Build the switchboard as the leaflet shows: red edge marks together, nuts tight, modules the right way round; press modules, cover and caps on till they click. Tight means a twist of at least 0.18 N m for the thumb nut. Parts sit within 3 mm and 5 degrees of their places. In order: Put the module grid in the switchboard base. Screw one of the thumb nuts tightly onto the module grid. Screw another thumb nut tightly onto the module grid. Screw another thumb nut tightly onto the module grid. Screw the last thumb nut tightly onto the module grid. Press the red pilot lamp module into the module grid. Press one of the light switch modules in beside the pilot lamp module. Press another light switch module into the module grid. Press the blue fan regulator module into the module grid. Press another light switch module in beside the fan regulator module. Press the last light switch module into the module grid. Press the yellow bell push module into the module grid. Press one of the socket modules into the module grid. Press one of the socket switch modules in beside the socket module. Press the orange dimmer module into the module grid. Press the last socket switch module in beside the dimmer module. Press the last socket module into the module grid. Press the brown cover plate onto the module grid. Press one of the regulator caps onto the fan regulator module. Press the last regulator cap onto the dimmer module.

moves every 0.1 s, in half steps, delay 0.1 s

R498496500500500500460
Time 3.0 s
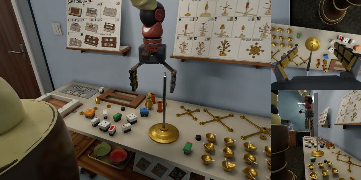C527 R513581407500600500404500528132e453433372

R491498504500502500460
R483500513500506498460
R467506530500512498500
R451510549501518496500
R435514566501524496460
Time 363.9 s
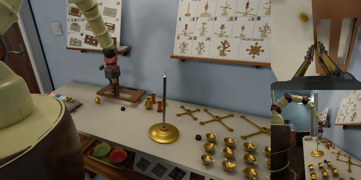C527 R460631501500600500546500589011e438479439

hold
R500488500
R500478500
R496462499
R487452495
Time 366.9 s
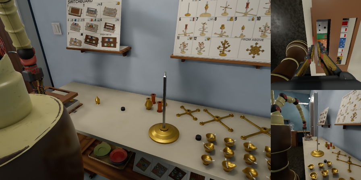C527 R352623484500600500545500589011e374466430

R500500498
R500504498
R501510496
R502512498
R503516496
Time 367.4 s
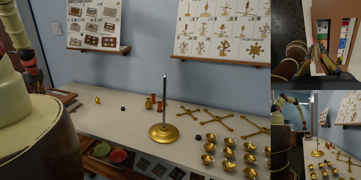C527 R352626484500600500545500589011e373468431

R502516498
R501514496
R500510498
R500504498
R500500498500500500514
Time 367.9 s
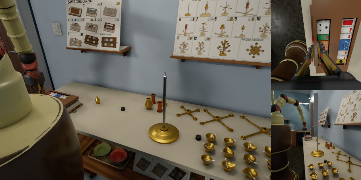C527 R352630484500600500545500589011e373471432

R500498498500500500506
hold
hold
hold
hold
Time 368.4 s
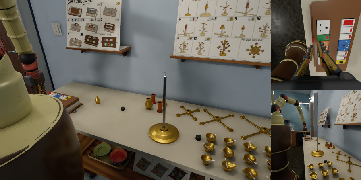C527 R352630484500600500545500589017e373471432

hold
R500490498
R500486498
R500484498
R502484498
R507484507
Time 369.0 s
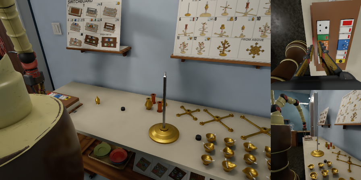C527 R352628484500600500545500589017e373469432

R512484519500500500492
R520488533
R526492544
R528496551
R528498551
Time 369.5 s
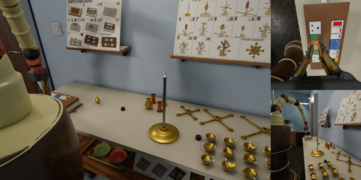C527 R356626492500600499545501589018e376470434

R522502539
R517504526
R510504512
R504502503
hold
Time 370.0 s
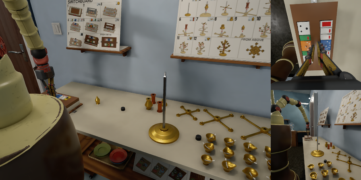C527 R360628500500600500545500589009e379475439

hold
R502496498
hold
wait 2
R500500498
R500504498
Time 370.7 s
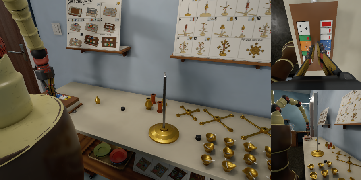C527 R360628500500600500545500589009e379475439

R501510496
R501514496
R501516496
R500514498
R500514498
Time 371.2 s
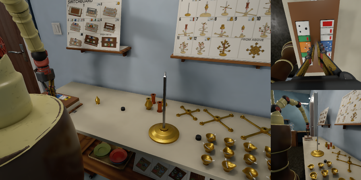C527 R360631500500600500545500589009e378477440

R500518498
hold
hold
R501512496
R501504496500500500497
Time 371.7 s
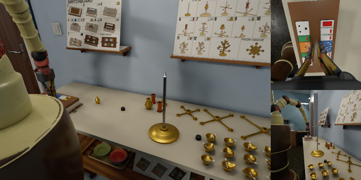C527 R360631500500600500545500589009e378478440

R501490496
R503474496
R514460493502496500500
R533454488502490500529
R561466484500482500500
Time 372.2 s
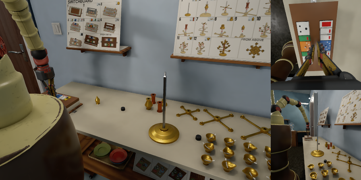C527 R361627500500600500543500590003e381472437

R581480486500474500500
R598494481498468500500
R605498477500464500500
R612500472500462500500
R616498473500462500500
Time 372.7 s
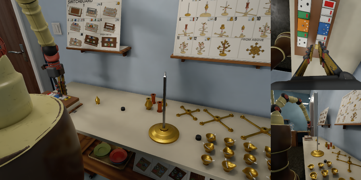C527 R381624497500600500521500598022e391468437

R617494475500462498500
R617494475500460498500
R617496475498460498500
R621498478498462498500
R619498480500462498500
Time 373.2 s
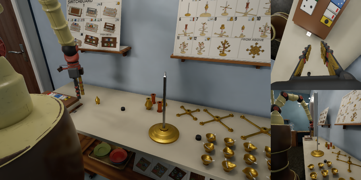C527 R414624490499600500483500599038e413465435

R616498481500462498500
R616496481500462498500
R617496479500462498500
R617494479500462498500
R615494479500462498500
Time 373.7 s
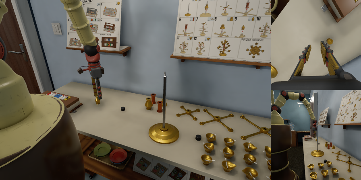C527 R441624487499600500455499589038e428465432

R612494480500464498500
R606500479498466498500
R586512481498472498500
R560524486500480498500
R530534492500488498500
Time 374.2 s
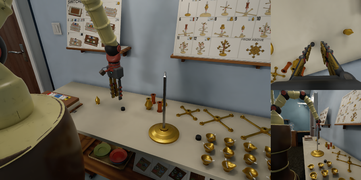C527 R470625482499600500429500570038e446469429

R513534497
R500526498
R498514500
R498504500
hold
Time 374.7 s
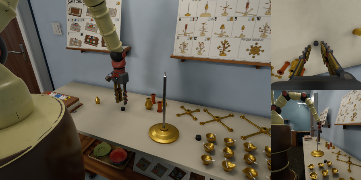C527 R473632481500600500426500567038e447474431

hold
R500504500
R500514500
R500526498
R500532498
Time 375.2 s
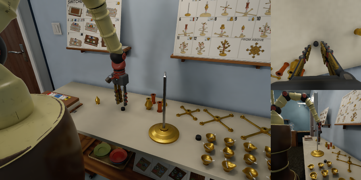C527 R473635482500600500426500567038e448475432

R500534498
R500530500
R498520498
R498508498
hold
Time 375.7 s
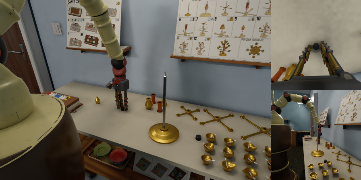C527 R473643482500600500426500567038e449482434

hold
R500496498500500500477
hold
R500498500
hold
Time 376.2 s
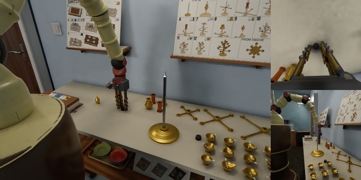C527 R474643482500600500426500567038e449482434

hold
hold
hold
hold
R498494498
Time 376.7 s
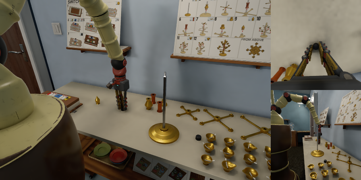C527 R474643482500600500426500567024e449483434

R498488498
R498478498
R498464498
R498452498
R498456498
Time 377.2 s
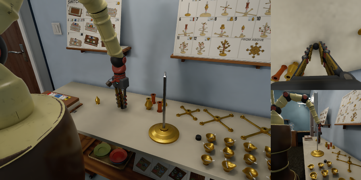C527 R473638482500600500426500567024e449479433

R498468500
hold
hold
R498496498
hold
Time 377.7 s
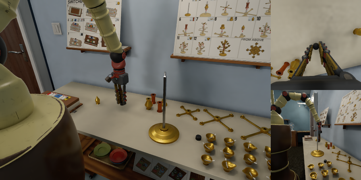C527 R473633482500600500426500567024e447475431

hold
R500488498
R500478500
R494462501
R484454501
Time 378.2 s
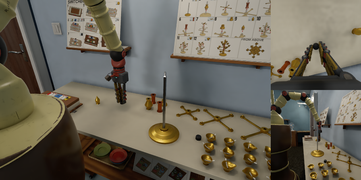C527 R473629482500600500426500567024e447472430

R463452509
R442462514
R417476524
R399490524
R388496528
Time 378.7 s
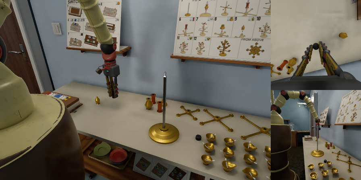C527 R459622485500600500426501567024e439466430

R386496529
R384496529
R386498529
R385498531
R385498531
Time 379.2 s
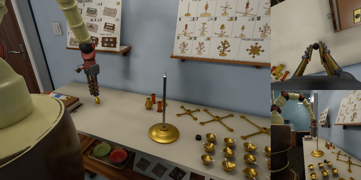C527 R429622493501600499426501567024e421465434

R386496529
R386496527
R386494527
R386496527
R388496528
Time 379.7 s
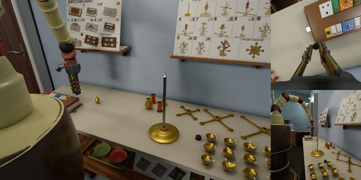C527 R399622501501600500426501567024e403467438

R390498530
R392498531
R398500528
R417502524
R439506516
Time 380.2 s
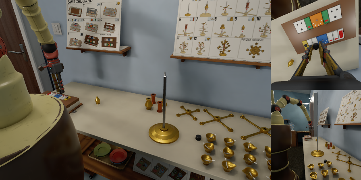C527 R371622508501600499426501567024e387472440

R466508507
R485504501
R496502497
hold
hold
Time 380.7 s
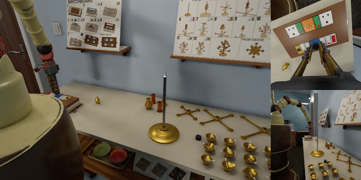C527 R364624510500600500426500567024e382476442

hold
R503498496
R505500497
R505502495
R505504497
R503506496
R503506496
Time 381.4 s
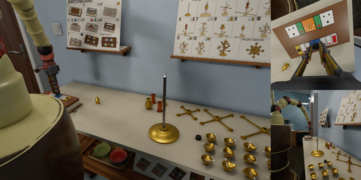C527 R365626510500600500426500567024e382477442

R500502498
R500500498
hold
hold
hold
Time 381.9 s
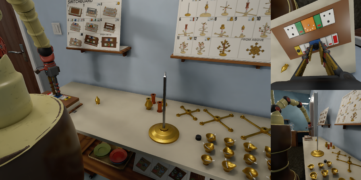C527 R365627510500600500426500567024e382478442

hold
R503496496
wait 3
R503498496
R500502498
R501508496
R501512496
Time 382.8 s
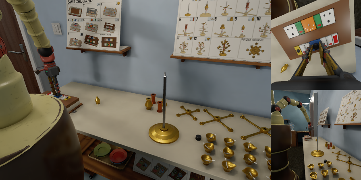C527 R365628510500600500426500567024e382478443

R501512496
R501512496
R501514496
hold
hold
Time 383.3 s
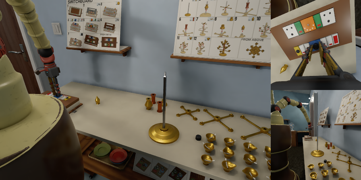C527 R365629510500600500426500567024e382480443

hold
R503504495
R503498495502498500515
R503498495500500500512
R501498494500500500500
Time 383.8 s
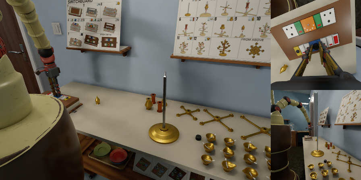C527 R365629510500600500426500567024e382480443

hold
hold
hold
hold
R502496498
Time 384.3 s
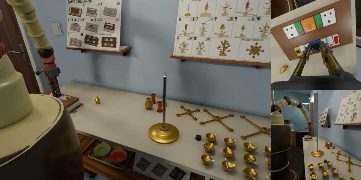C527 R365629509500600500426500567036e382479443

R502494498
R502490498
R503484496
R507474495
R516466493500498500500
R537464487500494500500
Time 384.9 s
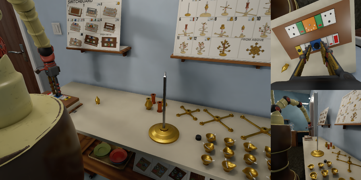C527 R366626509500600500426500567036e383477442

R562472478500490500505
R590484472500486500500
R607494465500484500500
R614498462500482500500
R614496464500482500504
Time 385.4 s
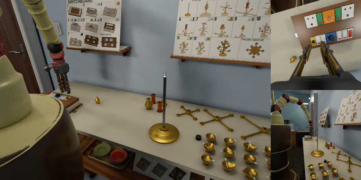C527 R389622503499600500418499557041e396469439

R614498464500482500497
R614500464498482498500
R612500462498482498500
R610498462500482498507
R612496462500480498500
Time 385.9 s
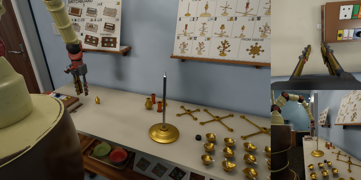C527 R415622495499600500410499544038e410466436

R614494464500480498500
R614496464498482498500
R616496465498482498500
R616498463500482498500
R616498461500482500500
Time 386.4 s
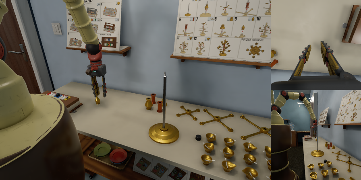C527 R444622487499600500404500528038e427464432

R616496461500482500500
R616496463500482498500
R616498463498482498500
R616500463498482498500
R616500465500482498500
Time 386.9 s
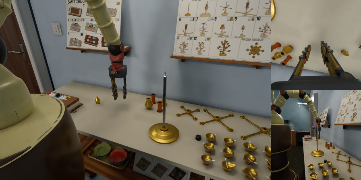C527 R477622477499600500401499511038e449466425

R613498466500482498500
R611498466500482498500
R612500464500482498500
R612500462498482498500
R614498462498482498500
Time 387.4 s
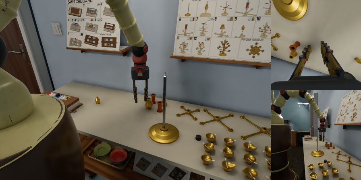C527 R507623468499600500400499494038e465471419

R614496464500482498500
R611496466501482496500
R607496459501484496500
R598496449500486498500
R587494434500490498500
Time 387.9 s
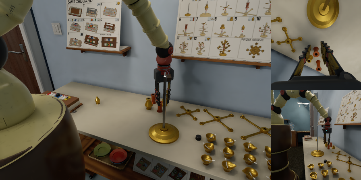C527 R536623458499600500402499479038e480478411

R575494422498494498500
R564496407
R560500400
R556498395500500498500
R554494395
